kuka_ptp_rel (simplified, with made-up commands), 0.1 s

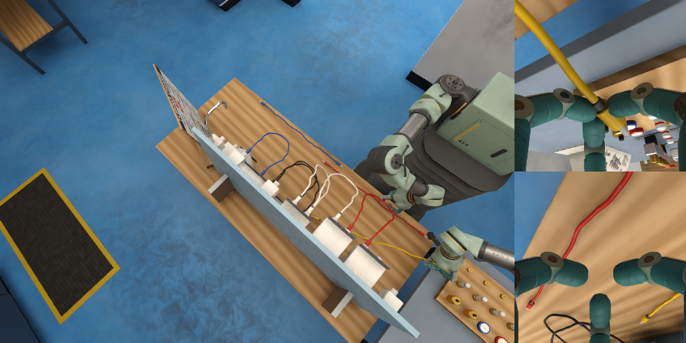R joints 93 4 -125 120 103 -92 140, 349 -72 98, 12 -30 -95, 99 12 9, 24, tips 0 -20 132, 18 10 132, -17 10 132. L joints 108 23 -128 110 115 -98 115, 480 219 200, 12 45 -89, -99 2 -13, 7, tips 0 15 132, 8 -7 132, -4 -9 131. Torso joints 390. Base. Camera 910 -278 1301, -20 -26 -94, -69 72 -5

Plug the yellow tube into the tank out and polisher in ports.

R: PTP_REL {A1 -0.01, A2 -0.57, A3 0.69, A4 -2.38, A5 0.94, A6 -0.08, A7 -2.88}
L: PTP_REL {A1 2.59, A2 0.70, A3 -1.05, A4 1.30, A5 2.13, A6 -1.28, A7 -0.15}
L: GRIP(0.0)
